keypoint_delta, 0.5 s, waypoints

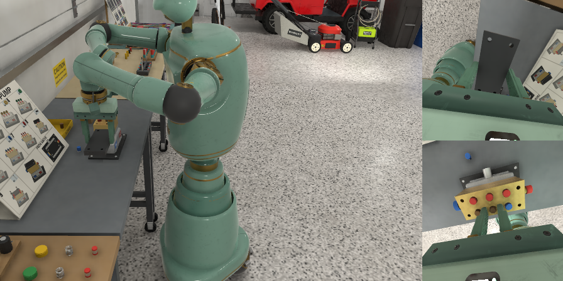R -357 572 1206, 0 100 0, -3 0 100, 21. L -303 514 909, 0 100 0, -100 0 -4, 58. Base. Camera 1567, 2 49 87, 100 -4 0

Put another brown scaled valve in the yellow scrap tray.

R501503500 L500499500525500502475500499 B500500500
